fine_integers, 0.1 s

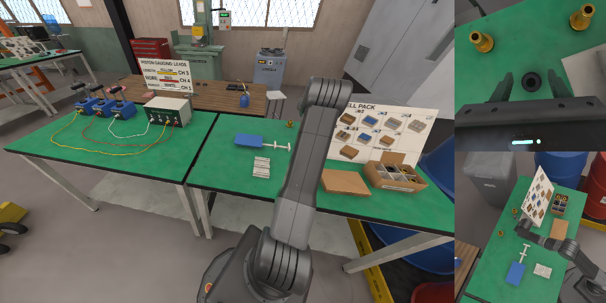R 813 121 78, 50 8 -86, 16 -99 0, 59. Base. Camera -101 51 602, 58 44 -68, 60 -80 0
81290,12123,7767,-29820,-2365,-8024,5946,0,0,0

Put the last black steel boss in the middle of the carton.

81022,12149,7171,-29819,-2376,-8028,5946,1,-7,0
